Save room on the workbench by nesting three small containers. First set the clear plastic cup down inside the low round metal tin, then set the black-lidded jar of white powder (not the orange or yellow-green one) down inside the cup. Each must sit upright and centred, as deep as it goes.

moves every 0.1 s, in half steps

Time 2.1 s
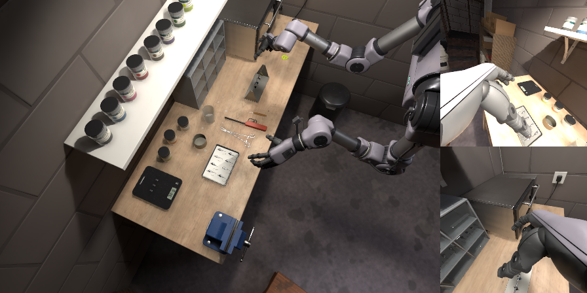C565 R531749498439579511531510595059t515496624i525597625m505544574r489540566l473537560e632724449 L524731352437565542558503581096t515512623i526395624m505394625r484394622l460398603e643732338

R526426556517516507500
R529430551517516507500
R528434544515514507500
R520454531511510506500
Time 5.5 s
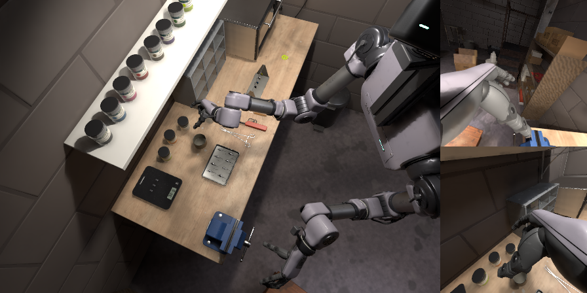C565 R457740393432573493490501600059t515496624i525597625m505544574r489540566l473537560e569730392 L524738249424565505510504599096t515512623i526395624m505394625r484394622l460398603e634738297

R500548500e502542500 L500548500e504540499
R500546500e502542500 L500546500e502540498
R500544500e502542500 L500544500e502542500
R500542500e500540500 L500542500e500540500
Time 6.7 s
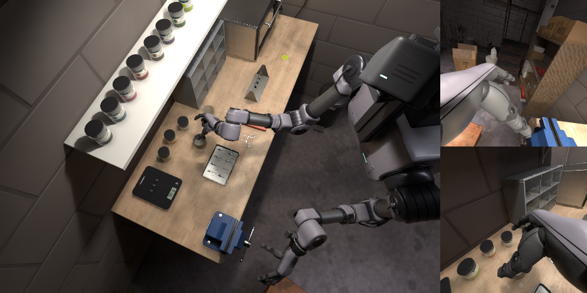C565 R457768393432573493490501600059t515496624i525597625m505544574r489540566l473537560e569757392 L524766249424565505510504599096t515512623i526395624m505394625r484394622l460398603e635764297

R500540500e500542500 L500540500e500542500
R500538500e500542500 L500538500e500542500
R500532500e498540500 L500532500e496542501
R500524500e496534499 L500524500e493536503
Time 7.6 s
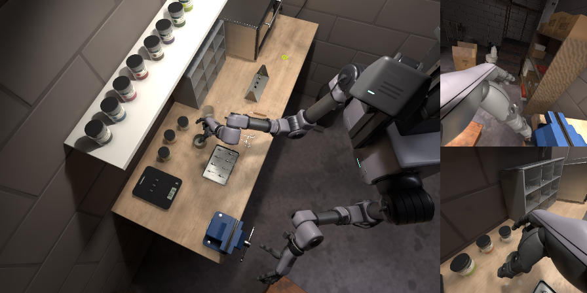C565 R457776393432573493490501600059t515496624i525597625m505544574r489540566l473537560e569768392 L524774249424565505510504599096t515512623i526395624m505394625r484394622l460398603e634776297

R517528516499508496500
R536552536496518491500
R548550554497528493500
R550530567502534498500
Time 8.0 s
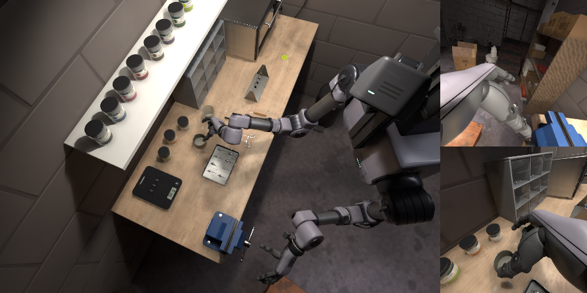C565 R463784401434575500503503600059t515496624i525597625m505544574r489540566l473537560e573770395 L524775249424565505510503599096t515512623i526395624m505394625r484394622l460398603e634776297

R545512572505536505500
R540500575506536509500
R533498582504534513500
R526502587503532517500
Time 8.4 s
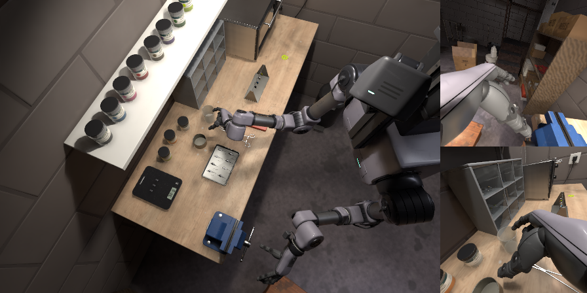C565 R473786418432571519528501596059t515496624i525597625m505544574r489540566l473537560e577772402 L524774249424565505510504599096t515512623i526395624m505394625r484394622l460398603e634776297

R512520582497524516500
R501538569490514510500
R498530542493508507500
R499510514
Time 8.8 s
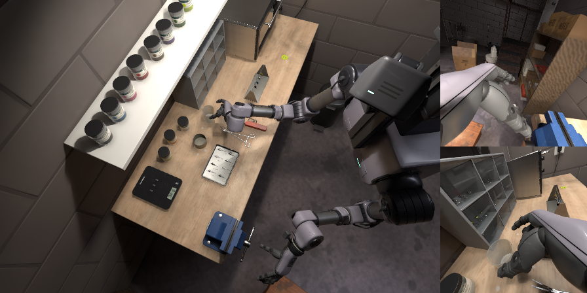C565 R474791433429565526540508591059t515496624i525597625m505544574r489540566l473537560e578771414 L524775250424565505510503599096t515512623i526395624m505394625r484394622l460398603e634776297

hold
hold
R489518502
R481538504
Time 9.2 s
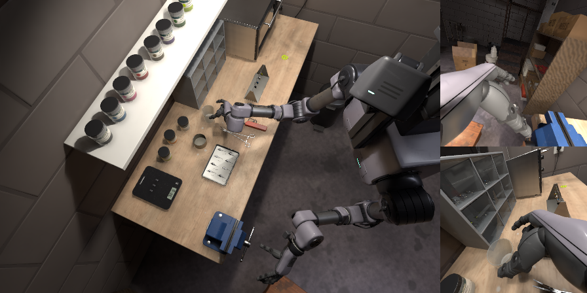C565 R473793433429565526540508591059t515496624i525597625m505544574r489540566l473537560e577771414 L524775250424565505510504599096t515512623i526395624m505394625r484394622l460398603e634776297

R479542504
R481536504
R480528506
R482516507
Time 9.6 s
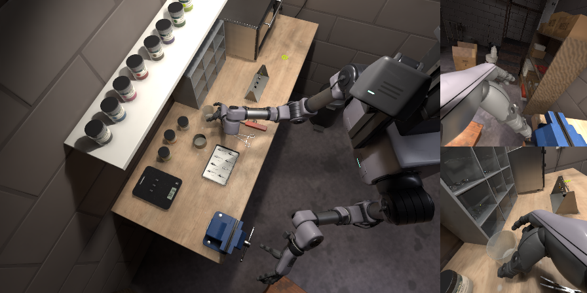C565 R468801434429565526540508591059t515496624i525597625m505544574r489540566l473537560e573769412 L524775249424565505510504599096t515512623i526395624m505394625r484394622l460398603e634776297

R489506504
hold
hold
R500500500
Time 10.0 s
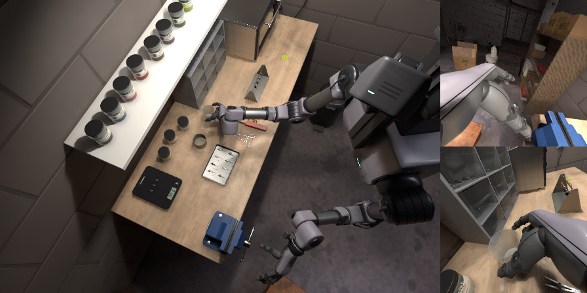C565 R467801434429565526540508591059t515496624i525597625m505544574r489540566l473537560e572769413 L524775249424565505510504599096t515512623i526395624m505394625r484394622l460398603e634776297

hold
Rt500504500i500495500
Rt500506500i500494500
Ri500494500
Rt500506500i500494500
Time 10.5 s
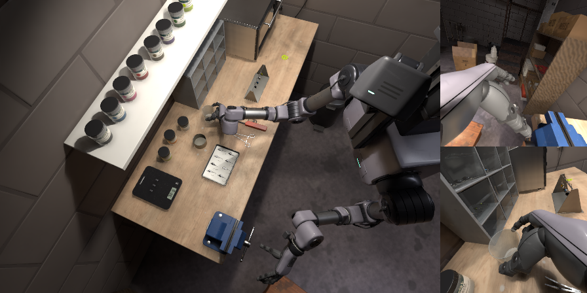C565 R467801434429565526540508591050t515502624i524591625m505544574r489540566l473537560e572769413 L524775249424565505510504599096t515512623i526395624m505394625r484394622l460398603e634776297

Rt500506500i500494500
Rt500506500i500494500
Rt500505500i500494500
Rt500503500i500496500
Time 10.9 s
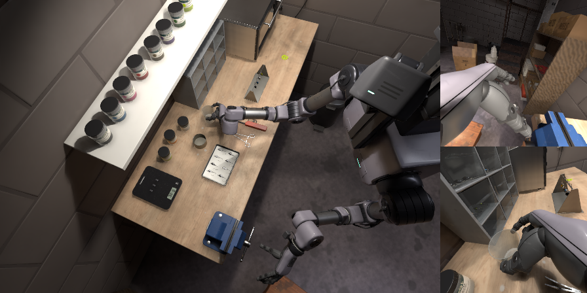C565 R467801434429565526540508591044t515506624i524586625m505544574r489540566l473537560e572769413 L524775249424565505510504599096t515512623i526395624m505394625r484394622l460398603e634776297

Rt500509500i499491500m500500498r500500498l500501498
Rt501514500i499486500m500500497r500500497l500500497
R502488500t501515500i499485499m500500497r500500497
R504468499t501516500i499485499m500500497r500500497l500500498
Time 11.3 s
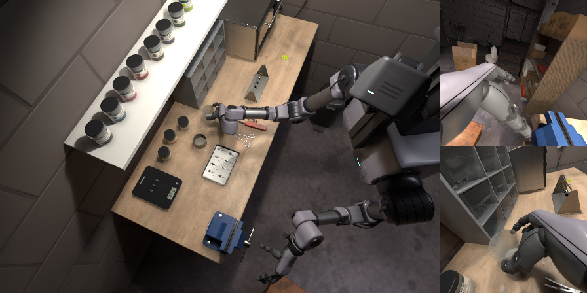C565 R467800434429565526540508591041t514507624i524584626m505544571r489540563l473537557e572769413 L524775249424565505510504599096t515512623i526395624m505394625r484394622l460398603e634776297

R504448499500498500500m500500497r500500497l500500498
R505430497500496500500t502515499m500500497r500500497l500500498
R502422490500492500500m500500497r500500497l500500498
R494422476500484500500
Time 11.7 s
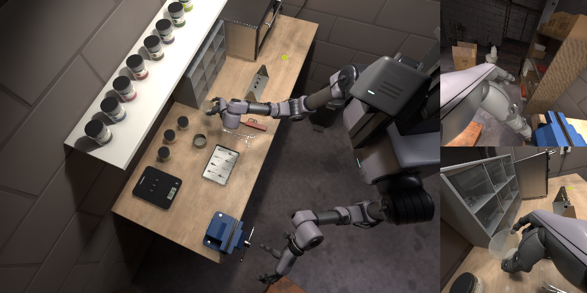C565 R468784432427565522536508593041t514508624i524584626m505544567r489540559l473538555e573769415 L524775250424565505510503599096t515512623i526395624m505394625r484394622l460398603e634776297

R483438460500480500500t503514499m500500497r500501497l500501498
R472458444500480500500
R467476438500480500500m500500497l500501498
R470488445500484500500m500501498r500501499l500501498
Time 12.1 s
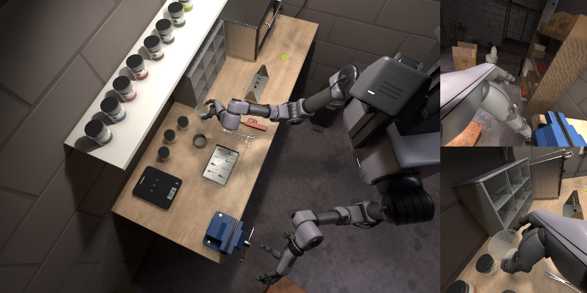C565 R462776420425566511521508597041t514508624i524584626m505544564r488541557l473539553e570768410 L524775249424565505510504599096t515512623i526395624m505394625r484394622l460398603e634776297

R481498464500490500500
R491500484
R498500498500498502500
hold
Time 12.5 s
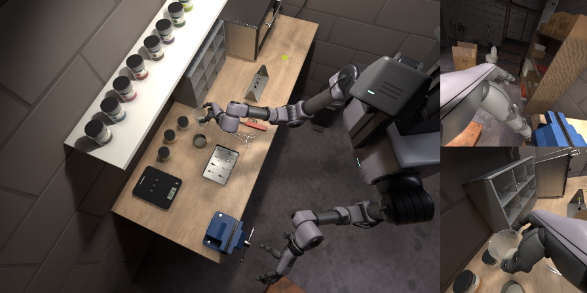C565 R460776417425565508518508598041t514508624i524584626m505545563r488542556l472539551e568768407 L524775249424565505510504599096t515512623i526395624m505394625r484394622l460398603e634776297

hold
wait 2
R500500502
hold
hold
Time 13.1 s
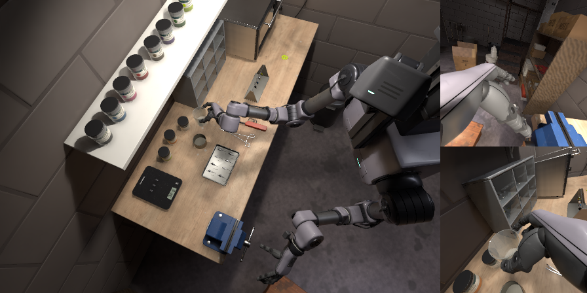C565 R460776417424565508518508598041t514508624i524584626m505545563r488542556l472539551e569768407 L524775249424565505510504599096t515512623i526395624m505394625r484394622l460398603e634776297

hold
R498498498500500498500
R497498493501498494500
R491498484500496490500
R483498472499496484500
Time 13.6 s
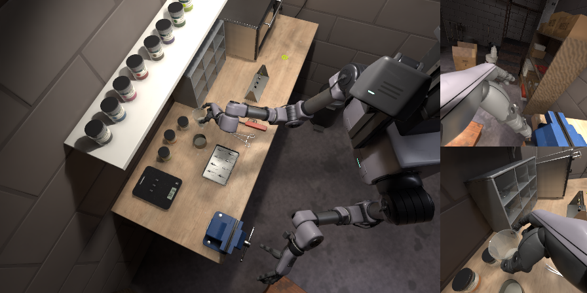C565 R459776415427568507517507598041t514508624i524584626m505545563r488542556l472539551e567767406 L524775249424565505510504599096t515512623i526395624m505394625r484394622l460398603e634776297

R477498463499494475500t503514499m500500499r500501499l500501499
R472496456498492469500
R471500451498492467500
R471506451498492467500
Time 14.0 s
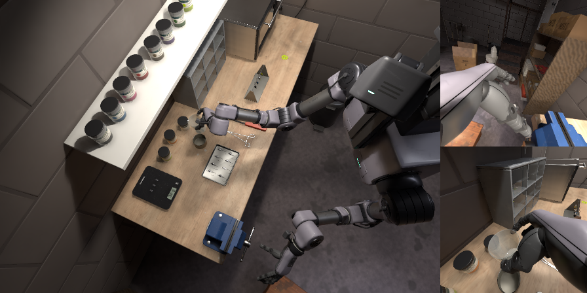C565 R454776406443582503513505599041t515508624i524584626m505545562r488543555l472540550e555760398 L524775250424565505509504599096t515512623i526395624m505394625r484394622l460398603e634776297

R478516459499492473500
R484524468500494480500
R492530480498496487500
R496530491
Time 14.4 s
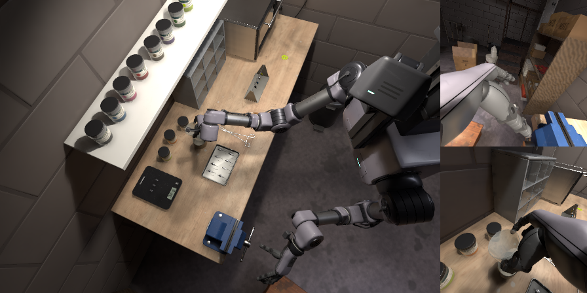C565 R450781399457590500509504599041t515508624i524584626m505545562r488543555l472540550e548754393 L524775249424565505510504599096t515512623i526395624m505394625r484394622l460398603e634776297

R498524498
R500518498500500500500
R500516500
R502518500
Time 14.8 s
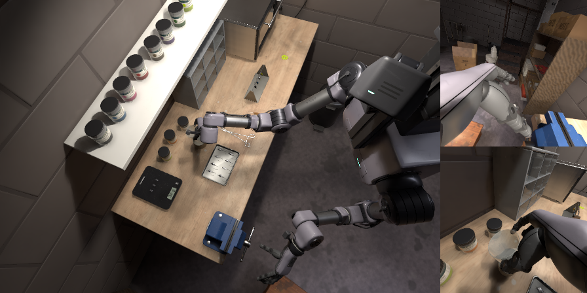C565 R450786398457590500509504599041t515508624i524584626m505545562r488543555l472540550e549754393 L524775249424565505510504599096t515512623i526395624m505394625r484394622l460398603e634776297

R504518501
R502512500
R494508499
R486504499
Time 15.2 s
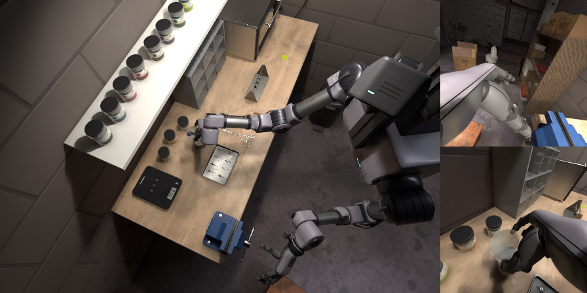C565 R450789398457590500509504599041t515508624i524584626m505545562r488543555l472540550e549754393 L524775249424565505510504599096t515512623i526395624m505394625r484394622l460398603e634776297

R486502499
R490504500500500502500
R498506500500500510500
R508510500500500518500
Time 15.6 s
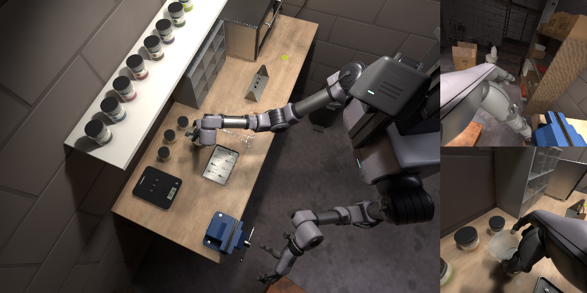C565 R448790398454589500509505599041t515508624i524584626m505545562r488543555l472540550e548754393 L524775249424565505510504599096t515512623i526395624m505394625r484394622l460398603e634776297

R518514500499500526500
R520514500498500530500
R522518502500500533500
R522522502499500535500
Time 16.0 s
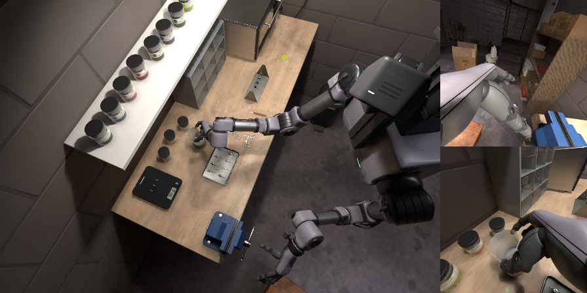C565 R451792398436577500508507599041t515508624i524584626m505545562r488543555l472540550e560763393 L524775249424565505510503599096t515512623i526395624m505394625r484394622l460398603e634776297

R518526500500500529500
R510528500500500518500
R504526501500500512500
R504524501
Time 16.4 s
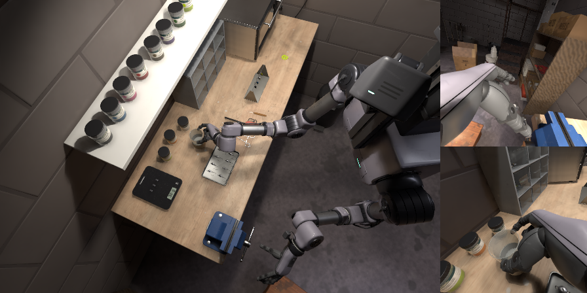C565 R454798398425566500507508599041t515508624i524584626m505545562r488543555l472540550e569768393 L524775249424565505510504599096t515512623i526395624m505394625r484394622l460398603e634776297

R502518498500500502500
R500510500
R500506500
hold
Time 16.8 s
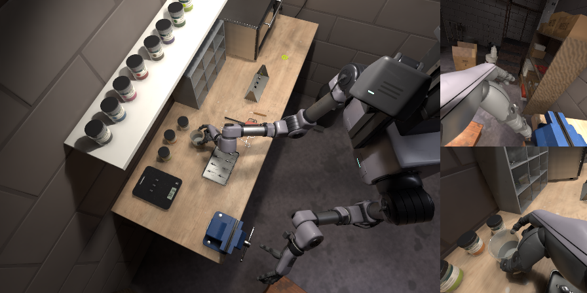C565 R454800398424565499506508599041t516508624i524584626m505545562r488543555l472540550e569768393 L524775249424565505510504599096t515512623i526395624m505394625r484394622l460398603e634776297

hold
hold
Rt500511500i499489499
Rt500504500i500496500
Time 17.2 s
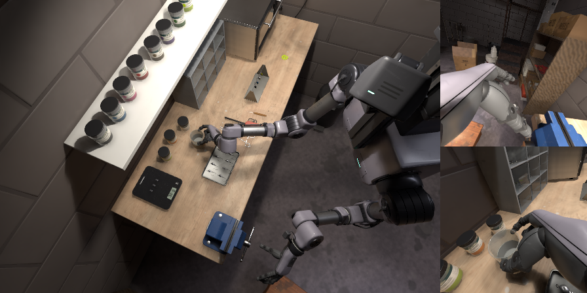C565 R454800398424565499506508599042t516508624i524584626m505545562r488543555l472540550e569768393 L524775249424565505510504599096t515512623i526395624m505394625r484394622l460398603e634776297

Rt500499500i500501500
hold
Rt500499500i500501500
hold
Rt500497500i500503500
Rt500494500i501507500m500499503r500499503l500499503
Rm500499506r500498506l500499504
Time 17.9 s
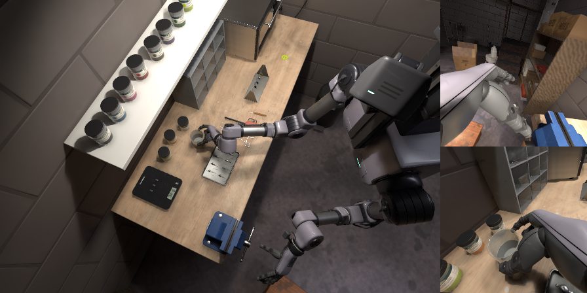C565 R454801398424566499506508599050t516502624i525591626m505544564r488542557l472540552e569768393 L524775249424565505510504599096t515512623i526395624m505394625r484394622l460398603e634776297

Rt499497500i500503500r500498508l500499504
R502494500m500500506r500498506l500499505
R508470502m500500506r500499504l500499504
R514442503m500500505r500500503l500499504
